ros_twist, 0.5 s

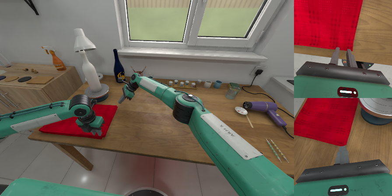R 648 271 797, -29 60 -74, 90 43 -1, 0. L 398 318 795, -1 0 -100, -2 -100 0, 22. Camera 138 14 1307, 74 10 -66, 13 -99 0

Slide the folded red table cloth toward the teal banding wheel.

right_twist: {linear: {x: 0.000, y: 0.000, z: 0.001}, angular: {x: 0.00, y: 0.00, z: 0.00}}
right_gripper: {position: 0.000}
left_twist: {linear: {x: 0.004, y: 0.002, z: -0.052}, angular: {x: 0.00, y: 0.00, z: 0.00}}
left_gripper: {position: 0.022}
